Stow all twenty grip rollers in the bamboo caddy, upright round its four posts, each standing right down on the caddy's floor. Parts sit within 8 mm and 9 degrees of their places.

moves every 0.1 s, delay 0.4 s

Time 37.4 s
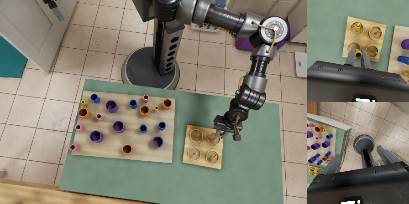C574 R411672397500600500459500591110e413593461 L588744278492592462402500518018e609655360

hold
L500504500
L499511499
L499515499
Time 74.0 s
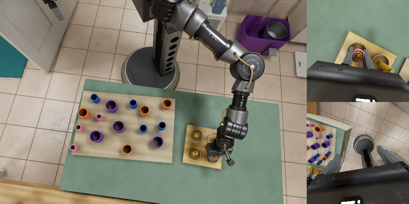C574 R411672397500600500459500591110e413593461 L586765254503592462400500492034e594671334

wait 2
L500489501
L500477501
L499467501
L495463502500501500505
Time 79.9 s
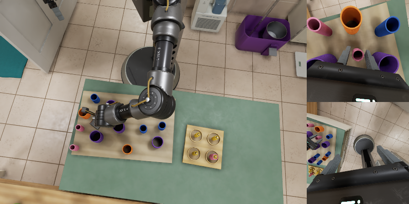C574 R411672397500600500459500591110e414593461 L438767307468592524559500581044e510665297

hold
L500488500
L500476500
L500464500
L502459500500499500500
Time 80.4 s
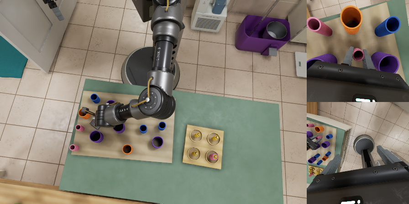C574 R411672397500600500459500591110e414593461 L438767307468592524559500581027e510665297

L511458498500496500500
L522462496500491499500
L535475494500486499500
L543487492500483500500
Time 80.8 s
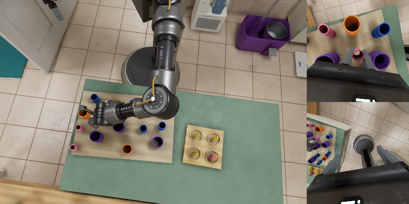C574 R411672397500600500459500591110e414593461 L439756306468592523559500581027e513661296

L548495491501481500500
L549499490501481500500
L549500491500481500500
L548501491500481500500
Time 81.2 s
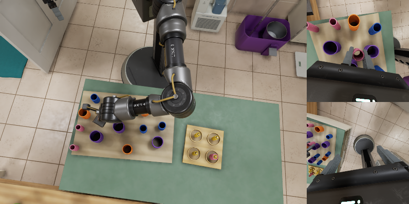C574 R411672397500600500459500591110e414593461 L449743304465592518546500589027e528656296

L548501491500481499500e548508523
L549500491500481499500
L549500491500482500500
L551501490500481500500
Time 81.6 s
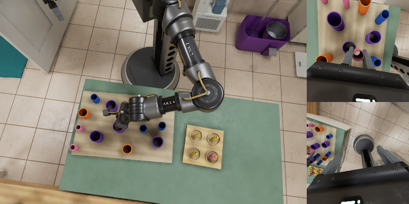C574 R411672397500600500459500591110e414593461 L469743300461592508520500598027e551658301

L550501490500481500500e541506532
L549500491500481500500e537507533
L549500491500481499500e534505533
L550500491500481499500e530504533
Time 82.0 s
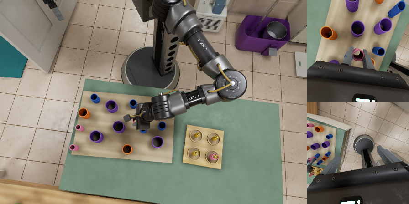C574 R411672397500600500459500591110e413593461 L489743296461592498494500600027e571661311

L550500491500481500500e528504534
L549500491500481500500
L550501491500481500500
L550500491500481499500
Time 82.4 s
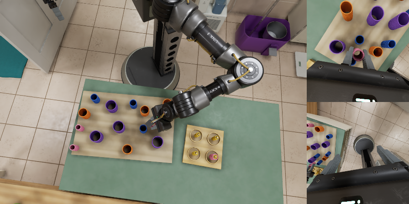C574 R411672397500600500459500591110e413593461 L510743292463592487466499594027e587664325

L551500491500481499500e517501529
L551500490500481500500
L550501491500481500500
L551501492500481499500
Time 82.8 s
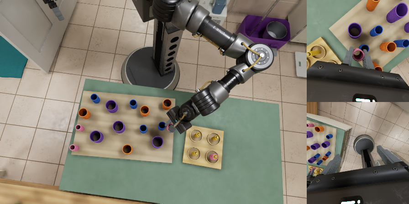C574 R411672397500600500459500591110e414593461 L531743288468592478442499582027e598664339

L550500492499481499500e509500521
L551500491499480500500e508501520
L550500491500481500500e506501516
L551500492500481499500e504499511
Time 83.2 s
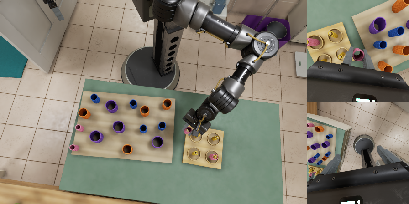C574 R411672397500600500459500591110e414593461 L552743284475592471422499563027e605664350

L547500493500481499500e503501509
L541500493500481499500
L531500495500483500500
L521500497500487500500
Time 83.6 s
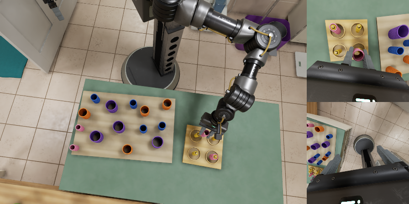C574 R411672397500600500459500591110e414593461 L573743280484592465408499540027e608664358

L511500498
L504499499500498499500
hold
hold
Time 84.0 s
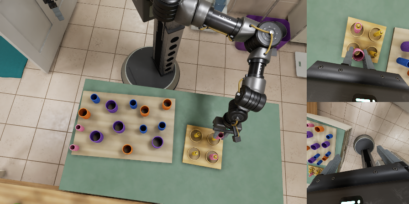C574 R412672397500600500459500591110e413593461 L588744277493592462401499516027e609664360

hold
L499505501498500500500
L499510501
L499511501
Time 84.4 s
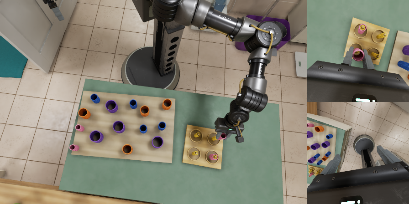C574 R411672397500600500459500591110e413593461 L590743277496592462401500512027e609664360

L500511501499500500500
L500512500
L500513501
L500516500
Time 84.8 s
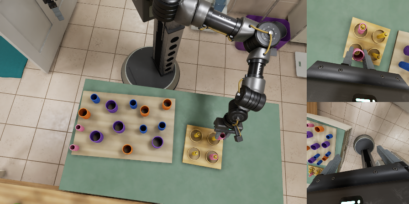C574 R411672397500600500459500591110e414593461 L590746277496592461401500512027e609666361

L500520500
L500526500e497508495
L500529500e496510493
L500525501
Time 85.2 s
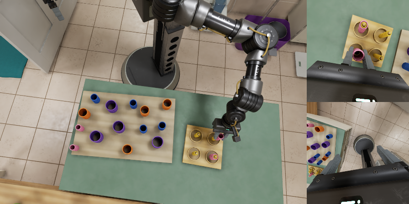C574 R411672397500600500459500591110e414593461 L590751277495592460401500512027e609669362

L500516501
L500507501
hold
hold
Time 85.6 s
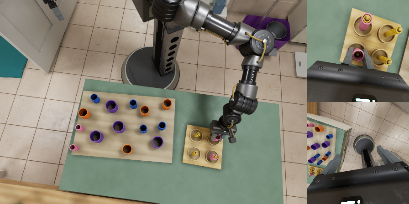C574 R411672397500600500459500591110e413593461 L590762277495592460401500512027e607673360

hold
hold
L500500500500500500514
L500500500500500500512
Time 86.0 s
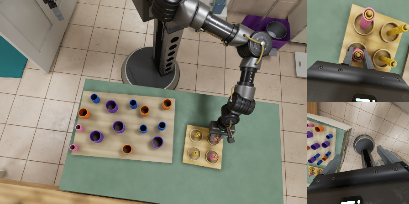C574 R411672397500600500459500591110e414593461 L590765277496591460401500512027e607675360

hold
hold
hold
hold
hold
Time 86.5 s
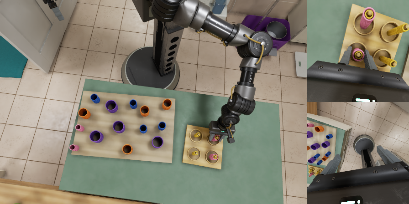C574 R411672397500600500459500591110e414593461 L590765277495592460401500512041e607675360

hold
L500487500
L499472500
L494461501
L485458502500500500505e504477502
L467469502500504500500
L451484502500508500500
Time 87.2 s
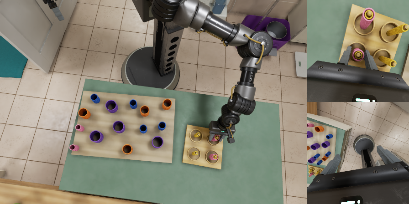C574 R411672397500600500459500591110e414593461 L590763277495592460401500512039e607674360

L441495502501513500500
L439500503501516500500e491503478
L439501504500517500500
L440500504500517501500
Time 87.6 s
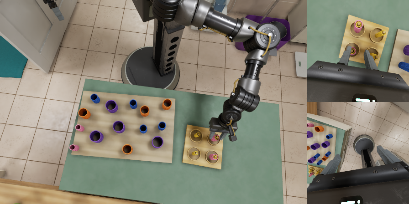C574 R411672397500600500459500591110e414593461 L583748278495591460401500514044e609665360

L440500505500517501500e484502470
L439500505501517500500e482503467
L439501504500517500500e478502465
L440501504500517500500e475500464
